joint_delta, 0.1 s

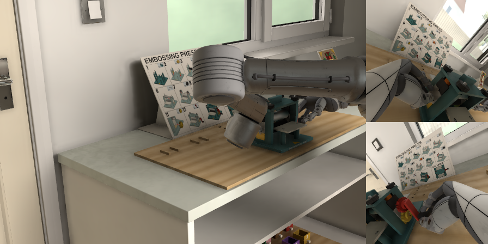R joints 28 70 -58 126 0 -17 134, 551 -134 809, 6 88 -48, 100 -5 3, 11, tips 16 36 134, 26 62 135, 7 64 135, -11 47 60. L joints 78 74 -97 129 148 20 15, 561 103 832, -3 -93 -37, -100 3 0, 5, tips 17 -40 134, 26 -61 136, 7 -61 135, -11 -43 71. Torso joints 555. Base. Camera -282 1229 1281, 69 -67 -29, -70 -71 -3

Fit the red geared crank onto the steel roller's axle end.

R492494508497495504500489t499518494i498492497m499491496r500500500 L505494497500504502496503t500500500i501495502m500500500r500500500 B500500500
